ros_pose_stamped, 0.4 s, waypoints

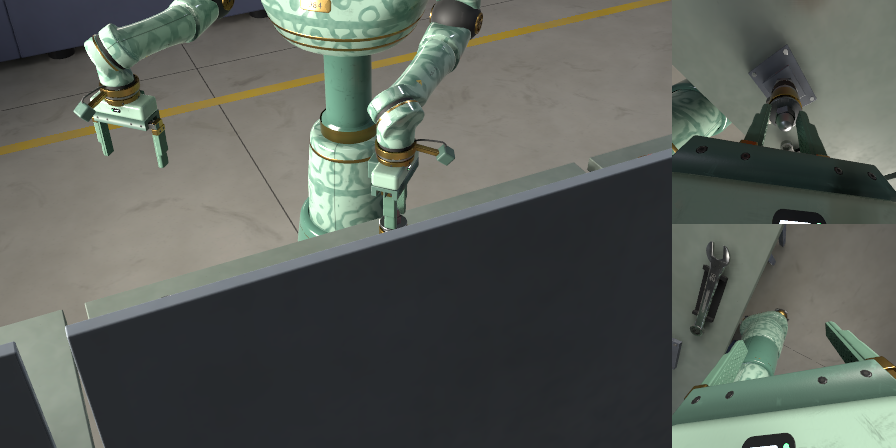R 379 -276 1091, 0 0 -100, 0 -100 0, 110. L 312 213 1028, 0 0 -100, 100 -2 0, 36. Base. Camera 1418 589 1927, -72 -32 -62, -38 92 -4
right_pose: {position: {x: 0.3789, y: -0.2760, z: 1.0911}, orientation: {x: -1.000, y: 0.000, z: 0.000, w: 0.000}}
right_gripper: {position: 0.1100}
left_pose: {position: {x: 0.3120, y: 0.2125, z: 1.0284}, orientation: {x: -0.712, y: -0.702, z: -0.002, w: 0.001}}
left_gripper: {position: 0.0363}
base: {forward: 0.0000, left: 0.0000, turn_left: 0.000}

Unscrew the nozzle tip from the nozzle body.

right_pose: {position: {x: 0.3791, y: -0.2759, z: 1.0910}, orientation: {x: -1.000, y: 0.000, z: 0.000, w: 0.000}}
left_pose: {position: {x: 0.3126, y: 0.2117, z: 1.0281}, orientation: {x: -0.808, y: -0.590, z: -0.001, w: -0.001}}
base: {forward: 0.0001, left: 0.0000, turn_left: -0.001}
